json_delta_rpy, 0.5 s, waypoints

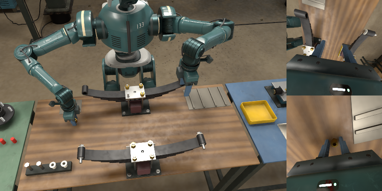R 388 -325 12, 0 0 -100, -100 4 0, 31. L 481 209 312, 0 0 -100, 100 1 0, 57. Base. Camera 1069 -47 1004, -63 9 -77, 12 99 1

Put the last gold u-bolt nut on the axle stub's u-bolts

{"right": {"position": {"x": -0.9, "y": 1.1, "z": 1.0}, "rotation": {"roll": 0.1, "pitch": 0.0, "yaw": -0.7}, "grip": 0.00}, "left": {"position": {"x": 0.2, "y": -0.1, "z": 0.2}}, "base": {"forward": -0.1, "left": -0.1, "turn_left": 0.0}}
